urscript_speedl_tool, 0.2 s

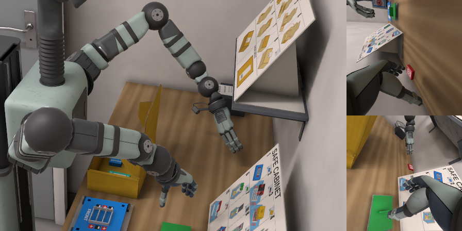R 94 890 978, -1 100 0, 72 1 69, 70, tips 12 -2 104, 17 81 105, 3 81 105, -11 81 102. L 300 953 1337, 63 77 -1, 2 0 100, 78, tips 13 6 105, 18 -85 106, 3 -85 105, -11 -85 102. Base. Camera 1812, 6 54 84, 99 -10 0

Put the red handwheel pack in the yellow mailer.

speedl(in_tool([0.000, 0.000, 0.000, 0.00, 0.00, 0.00]), a=5) # right
rq_move(31) # right
set_thumb([0.000, 0.000, 0.000]) # right
set_index([0.000, 0.000, 0.000]) # right
set_middle([0.000, 0.000, 0.000]) # right
set_ring([0.000, 0.000, 0.000]) # right
speedl(in_tool([-0.106, -0.166, 0.140, 0.02, -0.02, 0.02]), a=5) # left
rq_move(8) # left
set_thumb([0.000, 0.000, 0.000]) # left
set_index([0.000, 0.000, 0.000]) # left
set_middle([0.000, 0.000, 0.000]) # left
set_ring([0.000, 0.000, 0.000]) # left
set_base([0.000, 0.000, 0.00])
